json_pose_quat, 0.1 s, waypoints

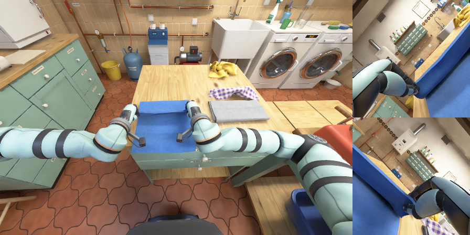R 568 -79 870, 60 5 -80, 80 7 60, 0, tips 14 35 103, 17 47 106, 4 46 105. L 557 136 873, 60 -5 -80, -80 7 -60, 0, tips 10 -36 105, 15 -36 103, 6 -42 107. Base. Head -3 34. Camera 220 -4 1243, 64 -4 -77, -5 -100 1
{"right": {"position": [0.568, -0.079, 0.870], "rotation": [0.215, 0.641, 0.699, 0.233], "gripper": 0.000, "thumb": [0.014, 0.035, 0.103], "index": [0.017, 0.047, 0.106], "middle": [0.004, 0.046, 0.105]}, "left": {"position": [0.557, 0.136, 0.873], "rotation": [0.215, -0.640, 0.700, -0.233], "gripper": 0.000, "thumb": [0.010, -0.036, 0.105], "index": [0.015, -0.036, 0.103], "middle": [0.006, -0.042, 0.107]}, "base": [0.000, 0.000, 0.000], "head": [-0.052, 0.600]}

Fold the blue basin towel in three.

{"right": {"position": [0.565, -0.080, 0.865], "rotation": [0.219, 0.640, 0.698, 0.237], "thumb": [0.014, 0.048, 0.097], "index": [0.017, 0.035, 0.101], "middle": [0.003, 0.043, 0.103]}, "left": {"position": [0.554, 0.136, 0.866], "rotation": [0.219, -0.638, 0.699, -0.237], "gripper": 0.001, "thumb": [0.015, -0.057, 0.097], "index": [0.017, -0.029, 0.100], "middle": [0.004, -0.032, 0.102]}, "base": [-0.001, 0.000, 0.001], "head": [-0.052, 0.602]}
